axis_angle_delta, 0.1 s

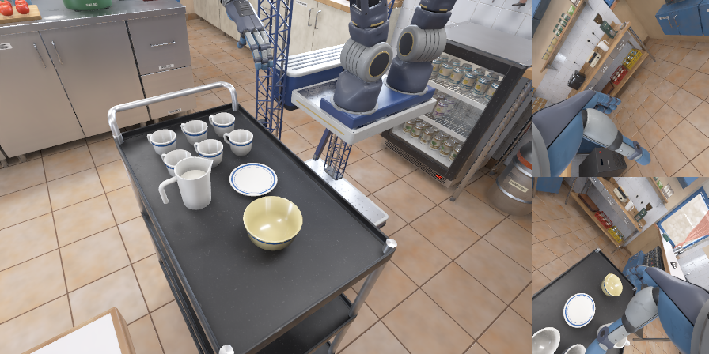R 209 -542 1169, 4 4 -100, 100 -7 3, 81, tips 13 -29 92, 18 106 93, 3 107 94, -11 106 91. L 638 -17 1219, 0 0 -100, -100 0 0, 81, tips 13 10 103, 18 -89 104, 3 -89 105, -11 -90 102. Camera 798 -906 1441, -60 42 -68, 55 84 4

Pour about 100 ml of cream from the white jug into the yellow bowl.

right position: -0.2 -1.8 -1.6; rotation: 0.43 -0.43 -0.79 9.5; thumb: 0.0 0.3 0.2; index: 0.0 -0.4 0.3; middle: 0.0 -0.4 0.3; ring: 0.0 -0.4 0.3
left position: 0.0 0.0 0.0
